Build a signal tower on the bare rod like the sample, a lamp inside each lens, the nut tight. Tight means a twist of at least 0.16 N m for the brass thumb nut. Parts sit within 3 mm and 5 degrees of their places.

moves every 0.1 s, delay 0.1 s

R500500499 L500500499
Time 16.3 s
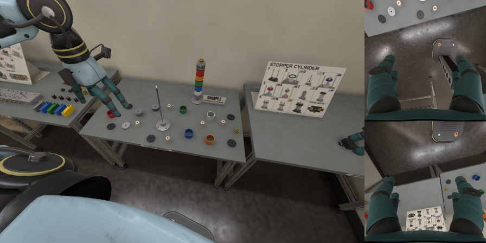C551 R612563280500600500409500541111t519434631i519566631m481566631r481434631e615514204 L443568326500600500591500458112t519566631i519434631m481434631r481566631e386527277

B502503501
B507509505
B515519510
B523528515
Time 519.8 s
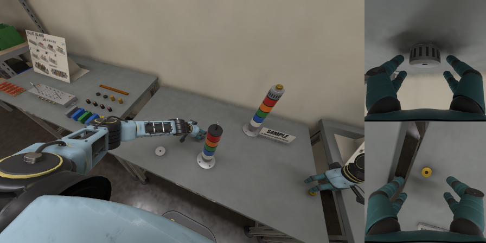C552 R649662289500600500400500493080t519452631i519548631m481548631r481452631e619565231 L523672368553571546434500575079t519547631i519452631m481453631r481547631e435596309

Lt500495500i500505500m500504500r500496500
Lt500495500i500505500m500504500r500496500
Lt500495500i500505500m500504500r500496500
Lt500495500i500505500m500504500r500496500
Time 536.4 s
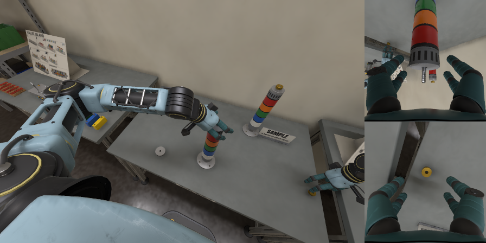C552 R649662289500600500400500493080t519452631i519548631m481548631r481452631e619565231 L531603325563572528459501591081t519549631i519451631m481452631r481548631e419568317

L473527488
L470530488
L469531489
L469531496500499500500
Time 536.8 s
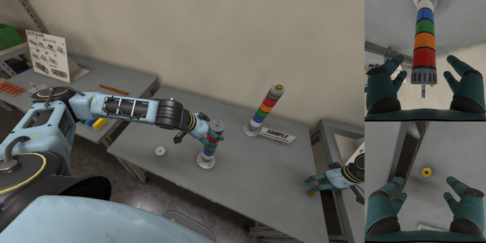C552 R649662289500600500400500493080t519452631i519548631m481548631r481452631e619565231 L524611322564572528459501591081t519549631i519452631m481452631r481548631e412570313

L470531504500498500500
L471530513500496500500
L473529518500495500500
L474528522501494500500
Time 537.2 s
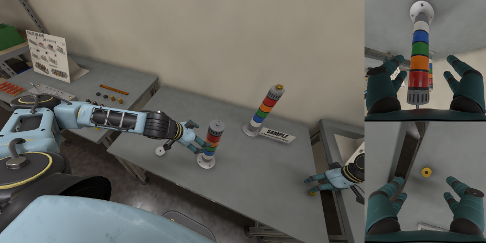C551 R650657290500600500400500494080t519452631i519548631m481548631r481452631e619561233 L514618326563572529458501591081t519549631i519452631m481452631r481548631e403566309

L474528524501494500500
L474527525501494501500
L474526524500494501500
L473526522500494500500
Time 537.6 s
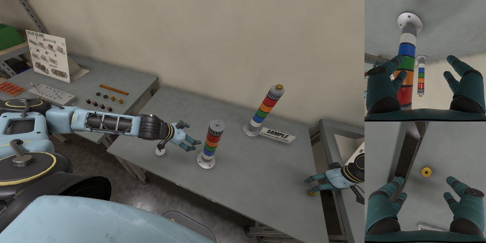C552 R649662289500600500400500493080t519452631i519548631m481548631r481452631e619565231 L505632331561572534451500587081t519549631i519452631m481452631r481548631e398570302

L471527520500494500500
L469528515500493500500
L468528509500493500500
L467529503501493500500
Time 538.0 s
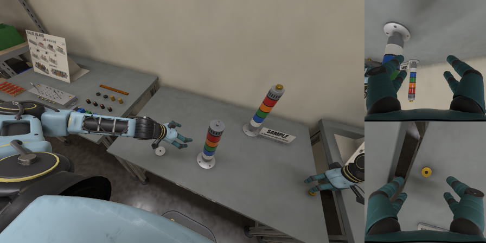C552 R649662289500600500400500493080t519452631i519548631m481548631r481452631e619565231 L496640337559572537446501584081t519549631i519452631m481452631r481548631e396570299

L466529499501494500500
L465529498501494500500
L464529498500494500500
L464530498500494501500
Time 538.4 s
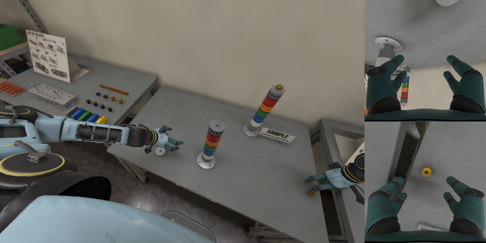C552 R649662289500600500400500493080t519452631i519548631m481548631r481452631e619565231 L485649338556571542440500580081t519549631i519452631m481452631r481548631e392570295

L465531498500495501500
L469534497500496500500
L474537498
L482536498
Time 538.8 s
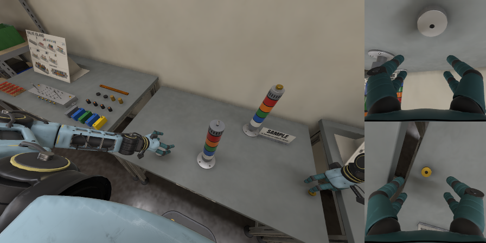C551 R650657290500600500400500494080t519452631i519548631m481548631r481452631e619561233 L475655341554572545436500577081t519549631i519452631m481452631r481548631e391566296

L490533498
L496524498
L498516499
L499508499
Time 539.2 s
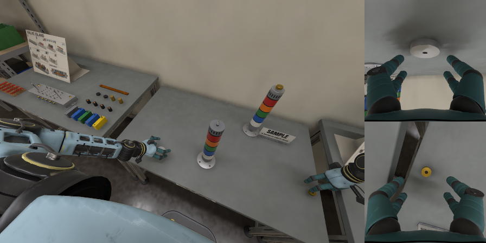C551 R650657290501600500400501494080t519452631i519548631m481548631r481452631e619561233 L471667341554571545435500576081t519549631i519452631m481452631r481548631e393573295

hold
hold
hold
hold
hold
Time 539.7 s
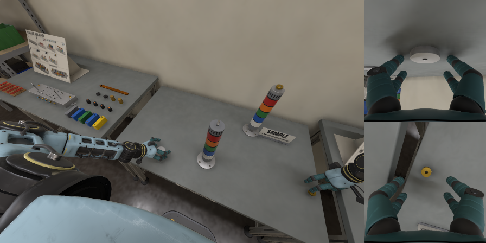C551 R650657290500600500400501494080t519452631i519548631m481548631r481452631e619561233 L471669341553572545435500576081t519549631i519452631m481452631r481548631e393574295

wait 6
L499500499
hold
hold
L499500499
L499501499
hold
hold
hold
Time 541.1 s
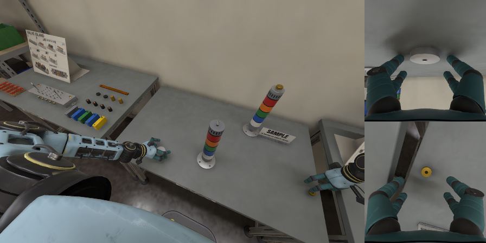C551 R650657290500600500400501494080t519452631i519548631m481548631r481452631e619561233 L470669341553571545435500576081t519549631i519451631m481452631r481548631e393574295

L499501499t500499500
hold
hold
L500500499
hold
Lt500499501
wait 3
Lt499500500
Lt500497500i500505500m500506500r500494500
Lt500493500i500511500m500511500r500488500
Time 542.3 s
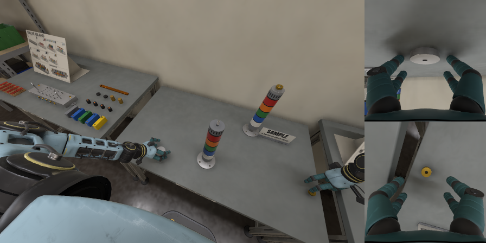C551 R650657290500600500400501494080t519452631i519548631m481548631r481452631e619561233 L471669341553572545435500576081t518549632i519452631m481452631r481548631e393574295

L499500500i500512500m500511500
Li500506500m500504500r500496500
Lt500491499i500512499m500510499r500489499
Lt500489499i500514499m500513499r500487499
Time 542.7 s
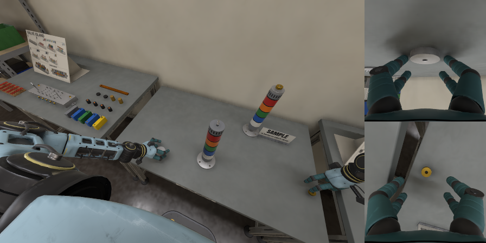C551 R650657290500600500400500494080t519452631i519548631m481548631r481452631e619561233 L470669341553572545435500576066t518542631i519460631m481462631r481538631e393574295

Lt500489499i500514498m500514498r500486498
Lt500489499i500514498m500513498r500487498
Lt500489499i500514498m500511498r500489498
Lt500488498i500515497
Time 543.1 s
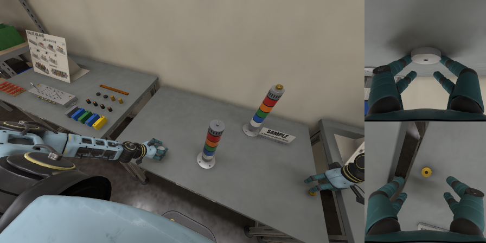C551 R650657290500600500400500494080t519452631i519548631m481548631r481452631e619561233 L470669341553572545435500576049t518534631i519468631m481476630r481524630e393574295

Lm500505499r500495499
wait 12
L500499499
L499497499
L499496499
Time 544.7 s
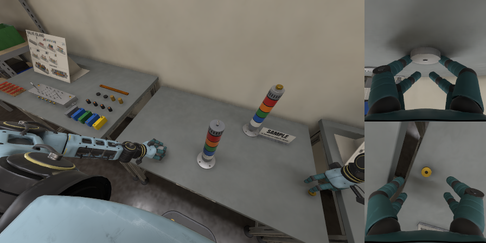C551 R650657290500600500400501494080t519452631i519548631m481548631r481452631e619561233 L470669341553572545435500576048t518532631i519468631m481484628r481516628e393574295

L499495500
L500495499
L500495499
hold
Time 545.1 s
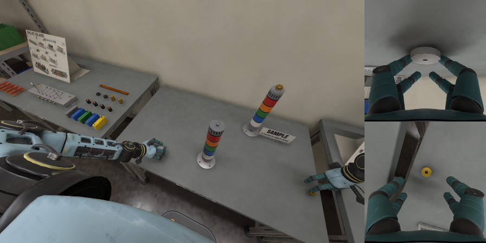C551 R650657290501600500400501494080t519452631i519548631m481548631r481452631e619561233 L470668341553572545435500576048t518532631i519468631m481484628r481516628e393573295

hold
hold
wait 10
L500496499
L500492499
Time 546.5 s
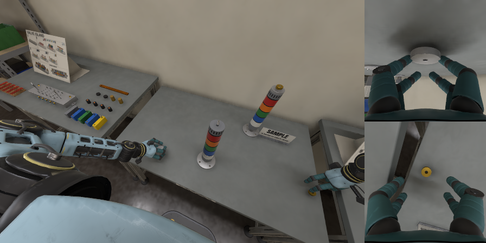C551 R650657290501600500400501494080t519452631i519548631m481548631r481452631e619561233 L470667341553572545435500576048t518532631i519468631m481484628r481516628e392572295

L500484499
L501476500
L504466500500501500500
L508459500500502500500
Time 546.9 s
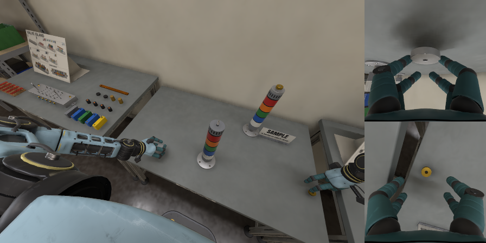C552 R649662289501600500400501493080t519452631i519548631m481548631r481452631e619565231 L470666338552572546434500575048t518532631i519468631m481484628r481516628e391574291

L513456500500503500500
L518455500500504500500
L521457501500505500500
L522458502500505500500
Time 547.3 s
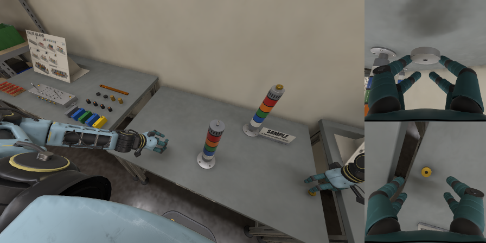C551 R650657290501600500400501494080t519452631i519548631m481548631r481452631e619561233 L476646341554572543438500578048t518532631i519468631m481484628r481516628e389560295

L522459502500505500500
L523459502500505499500
L524458502500505499500
L524459502500505499500
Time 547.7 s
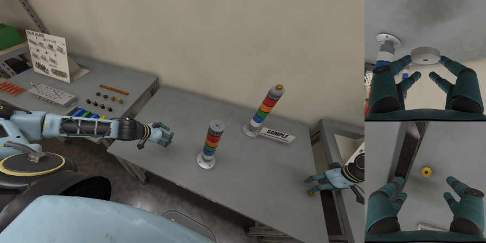C552 R649662289501600500400501493080t519452631i519548631m481548631r481452631e619565231 L482638339556572541441500581048t518532631i519468631m481484628r481516628e388562291

L524459501500505500500
L523459501500505500500
L523459501500505500500
L522459502500505499500
